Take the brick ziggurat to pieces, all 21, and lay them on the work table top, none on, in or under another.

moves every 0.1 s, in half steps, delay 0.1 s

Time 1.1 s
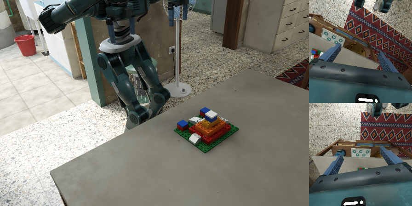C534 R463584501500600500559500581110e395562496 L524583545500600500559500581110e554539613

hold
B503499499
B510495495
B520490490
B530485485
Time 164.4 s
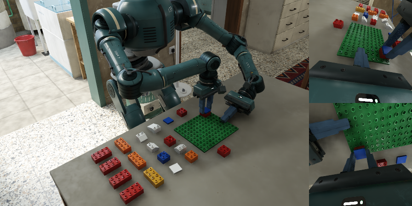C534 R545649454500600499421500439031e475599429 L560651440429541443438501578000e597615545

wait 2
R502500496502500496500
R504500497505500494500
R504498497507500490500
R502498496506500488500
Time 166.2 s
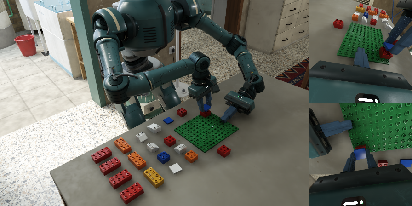C534 R545645454519598507423520439031e464601426 L560651440429541443438501578000e597615545

R470504541494500515500
R465508552493500519500
R464516549492500520500
R470524545493500519500
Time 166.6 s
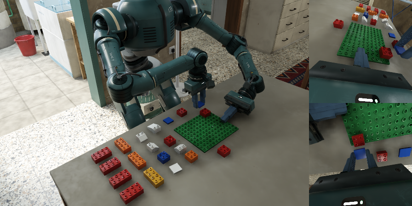C534 R539646463509600503422509439031e467601427 L560651440429541443438501578000e597615545

R479530536495500513500
R490532520
R498532504501500503500
R502526496
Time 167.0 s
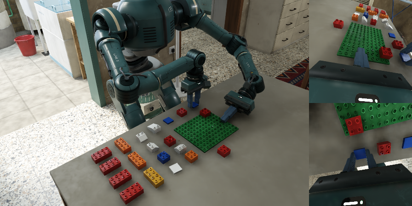C534 R535652469501600499421500438031e472604429 L560651440429541443438501578000e597615545

R504518497
R501510498
hold
hold
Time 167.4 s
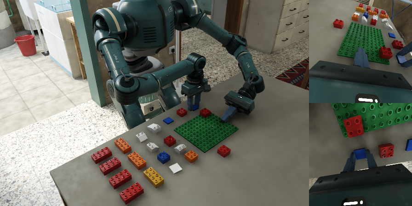C534 R535655469501600500421500439031e471605430 L560651440429541443438501578000e597615545

R501504498500500500515
R501504498500500500513
hold
R500504500
hold
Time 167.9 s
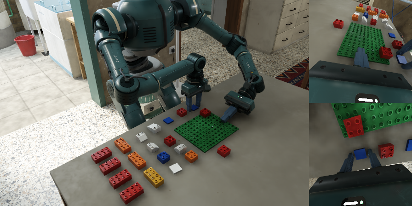C534 R535655469501600499421500439044e471605429 L560651440429541443438501578000e597615545

hold
R505478494
R514454482
R532450456
R544466435
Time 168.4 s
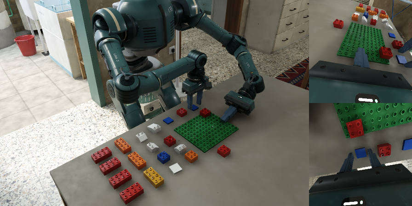C534 R536650467501600499421500439044e472603429 L560651440429541443438501578000e597615545

R546488436
R536510451
R519522472
R505526489
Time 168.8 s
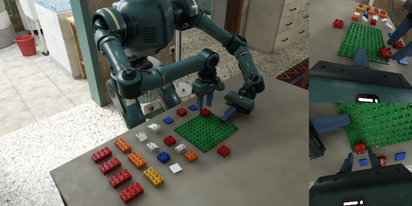C534 R545647455500600500421500439044e475599429 L560651440429541443438501578000e597615545

R501526498
R500524500
R500516500
hold
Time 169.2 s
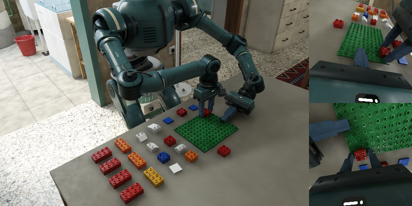C534 R545651454501600500421500438044e475601429 L560651440429541443438501578000e597615545

hold
R501500498500500500493
R499498497500500500460
R500498500500500500460
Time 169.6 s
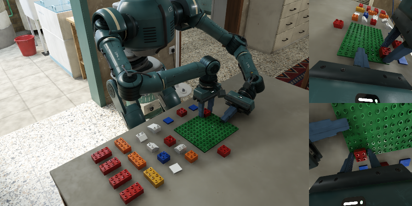C534 R545652454501600499421500438038e475601429 L560651440429541443438501578000e597615545

R500500500500500500467
hold
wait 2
R500500500504500497500
R500498500504500493500
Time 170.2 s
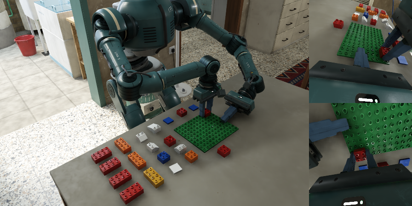C534 R545652454501600499421500438031e474601429 L560651440429541443438501578000e597615545

R500498500505500491500
R500496500504500488500
R498494499503500486500
R498492499503500486500
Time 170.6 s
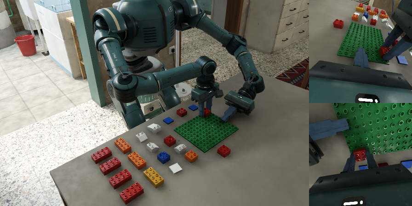C534 R545652454509600502422508439031e471602428 L560651440429541443438501578000e597615545

R498492499502500487500
R498492499501500489500
R498494499500500491500
R500494500
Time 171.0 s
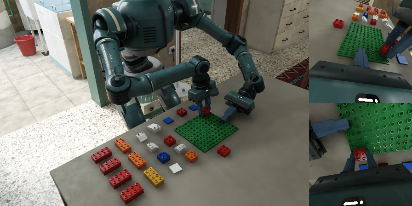C534 R544650454518598503423516439031e465603427 L560651440429541443438501578000e597615545

R501492498499500497500
R501490498
hold
hold
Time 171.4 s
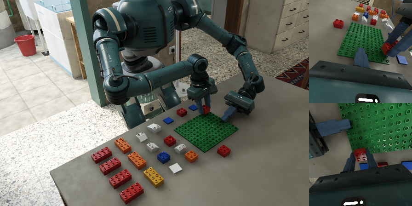C534 R544648454520598502423517439031e464602426 L560651440429541443438501578000e597615545

hold
R501500498 L501518503
L501512503
L501506503
R503500504 L501500503
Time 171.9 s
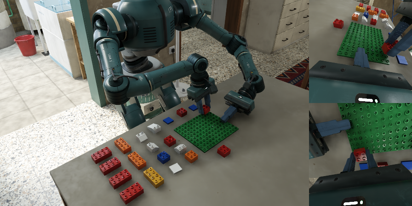C534 R544648454520598502423517439031e464602426 L560651440429541443438501578000e597615545

R504496527499500506500 L501490503
R507490553498500513500 L503480504501500498540
R509492570496500516500 L512470508501500498540
R511498580498500517500 L521464515501500498540
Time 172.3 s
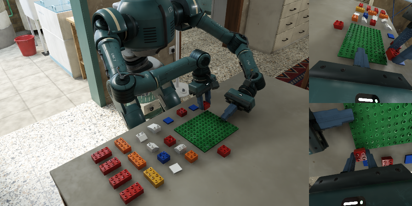C534 R545646461515599501422512438031e469602427 L560648441429543443438500578003e598614546

R514504579498500517500 L535454524502502496540
R513508572498500517500 L547448535505502496540
R509522547498500513500 L553446541505500494540e529452535
R506534523 L553448541505500494540
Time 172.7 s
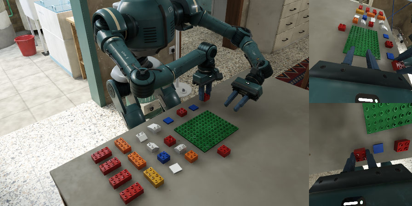C534 R548648477502600499421501438031e484602435 L568638447430546445438500578039e603607551

R503532508 L553450541505502494540
R499524502 L555454542505502496540
L555448542505502496540
R500504500 L546448537505502496540
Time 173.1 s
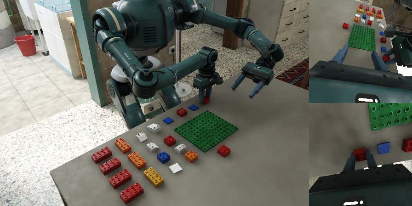C534 R548654479501600499421500438031e487604437 L580627456432551447438500579075e608599559

L527464523502500496500
L509490509501500498500
hold
hold
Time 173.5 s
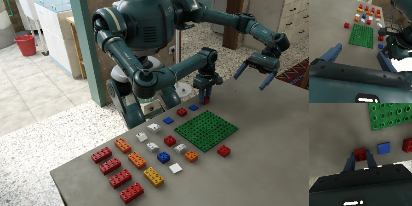C534 R548654479501600499421500438031e486605437 L585621460433553448439500579110e610594563

hold
hold
R500500500
R499500502
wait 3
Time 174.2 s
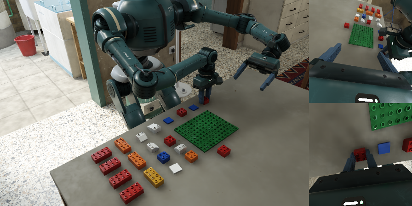C534 R548654479501600499421500438031e486605437 L585621460433553448439500579110e610594563

R500500500500500500514
R500500500500500500513
hold
hold
hold
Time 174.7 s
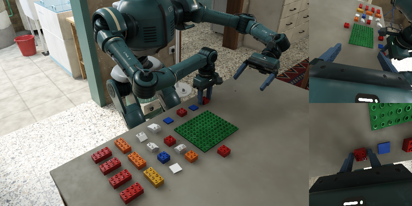C534 R548654479501600499421500438044e486605437 L585621460433553448439500579110e610594563

hold
R500474500
R500448500500500500540
R495436493500500500540e505462487
R487436482500500500540e493446474
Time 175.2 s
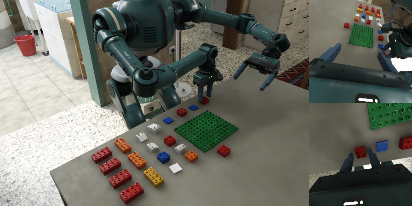C534 R548648479501600499421500438048e487602437 L585621460433553448439500579110e610594563

R466440460500500500540
R450450443499500502540e443460457
R442456432499500502535e431448456
R443458431500500500500
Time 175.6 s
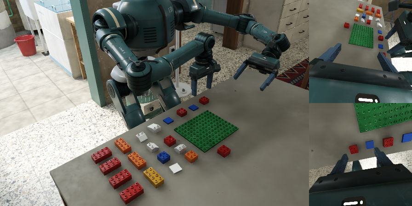C534 R542636471501600499421500438084e481592429 L585621460433553448439500579110e610594563

R443458435
R444456438
R443454435
R442456434e423458483
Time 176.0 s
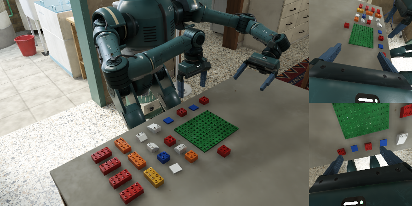C534 R530626457502600499421501438110e464585422 L585621460433553448439500579110e610594563

R441454436e421448487
R441454436 Le500496500
R442456441501500503500 L500498500
R443456444
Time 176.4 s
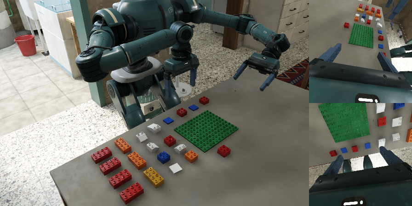C534 R517616443502600499421501438110e447576419 L585621460433553448439500579110e610594563

R445458445e436480506
R445454440e436470510
R445450440
R446450439e448476514
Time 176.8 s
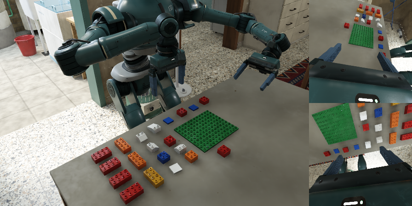C534 R505606431501600499421500438110e433570420 L585621460433553448439500579110e610594563

R448450435
R450458439e462482512
R471476460
R489494486
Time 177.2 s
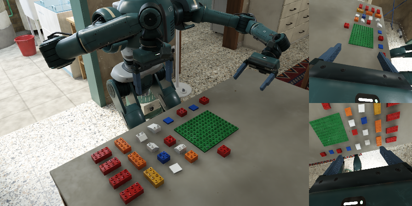C534 R495597419501600500421500438110e423566423 L585621460433553448439500579110e610594563

hold
hold
hold
hold
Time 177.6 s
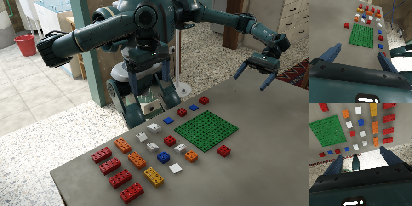C534 R492595415500600499421500438110e422566424 L585621460433553448439500579110e610594563

hold
hold
hold
hold
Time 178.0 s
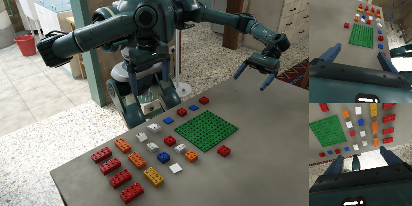C534 R492595415500600499421500438110e422566424 L585621460433553448439500579110e610594563

hold
hold
hold
hold
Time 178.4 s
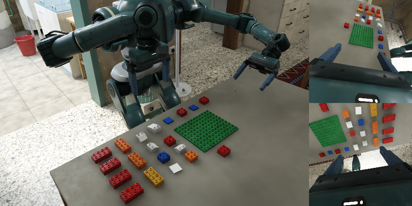C534 R492595415500600499421500438110e422566424 L585621460433553448439500579110e610594563

done
